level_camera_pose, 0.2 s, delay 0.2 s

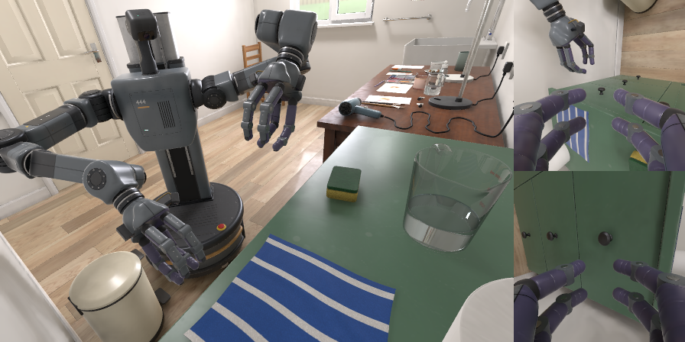R -181 438 357, 66 58 -48, 47 -81 -34, 37, tips 22 -27 176, 22 28 176, -22 28 176, -22 -27 176. L -3 239 538, -37 77 -52, 45 64 62, 36, tips 23 28 176, 22 -28 176, -22 -28 176, -22 28 176. Camera 1160, -4 52 86, 100 8 0
R455609339566558452547419466037t500500500i500500500m500500500r500500500 L499560384463577448545564562036t500500500i500500500m500500500r500500500

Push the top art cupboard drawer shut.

R454609339566559453548419466036 Li500499500
